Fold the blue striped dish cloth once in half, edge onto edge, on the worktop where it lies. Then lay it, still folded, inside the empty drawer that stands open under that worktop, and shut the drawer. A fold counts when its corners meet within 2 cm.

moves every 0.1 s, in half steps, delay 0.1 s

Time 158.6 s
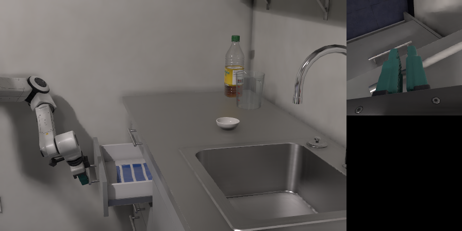C517 R413701693517587547474458587012e357616729

R586496517507506473500
R586496517507506473500
R586496517506506475500
R583496517506506475500
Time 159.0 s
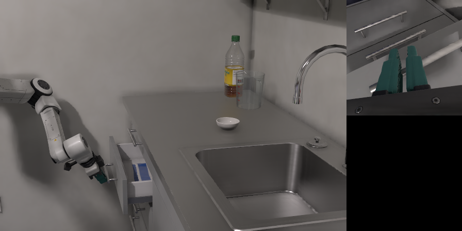C517 R431701697534580550470459586012e361618726

R580494517506506475500
R565494512504506479500
R547494510504504484500
R521498504503502492500
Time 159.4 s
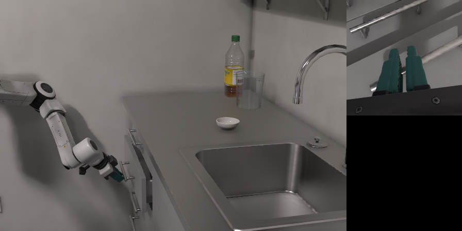C517 R447701701549570551467461586012e364620723

hold
R500500500
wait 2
R504500501
R510500502
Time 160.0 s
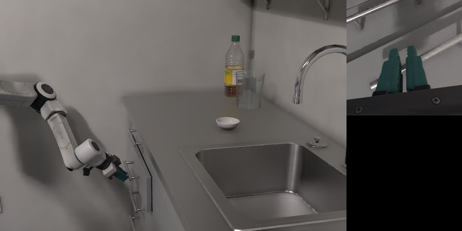C517 R450700701552568552466461586012e365621722

R514500503
R514500503
R511500503e500508497
R511500503
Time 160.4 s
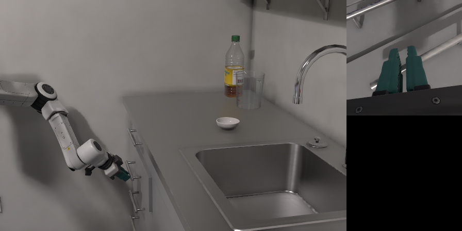C517 R452700702552568552466461586012e366621722

R511500503
R511500503
R510500502
R511500503
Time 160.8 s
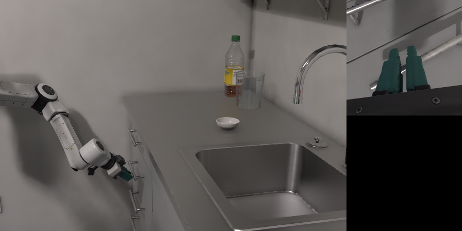C517 R455701702552568552466461586012e367622721

R511500503
R500500500
hold
R500500500
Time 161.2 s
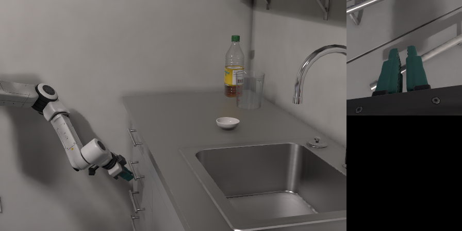C517 R455701702552568552466461586012e367622720

hold
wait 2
R486496497500500500540
R470490493500500500540
R452486491500500500540
